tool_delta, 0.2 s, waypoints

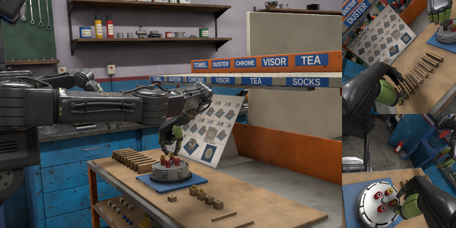R -13 289 1169, -1 100 0, -94 -1 35, 7, tips 15 31 125, 15 63 125, 7 44 74, -10 40 66, -21 39 60. L -242 227 1398, -1 100 -2, -97 -2 -26, 21, tips 15 -29 125, 24 -65 126, 6 -64 125, -10 -41 66, -21 -39 59. Base. Camera 398, -1 14 99, 100 5 0

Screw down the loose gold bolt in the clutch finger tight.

R500499500501500500499t500500500i501499500m499500500r500500500l500500500 L501500500t500500500i500501500m500500500r500500500l500500500 B500500500
